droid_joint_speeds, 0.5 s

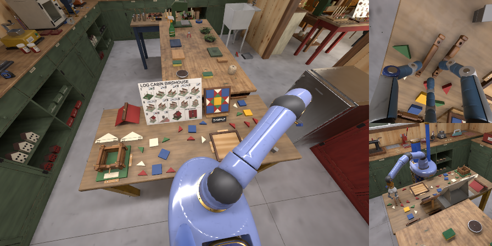R joints 52 61 -13 58 13 62 -155, 386 -521 73, 0 0 -100, -1 100 0, 40, tips 0 -28 146, 24 14 147, -24 14 146. Torso joints 596. Base. Head -8 55. Camera 11 141 769, 57 -8 -82, -14 -99 0

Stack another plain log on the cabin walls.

[0.01, 0.17, 0.02, -0.04, 0.00, -0.14, 0.04, 0.72, 0.000, 0.000, 0.000, 0.000, 0.000, 0.000, 0.000, 0.000, 0.000, 0.000, 0.000, 0.000, 0.000, 0.00, 0.00]
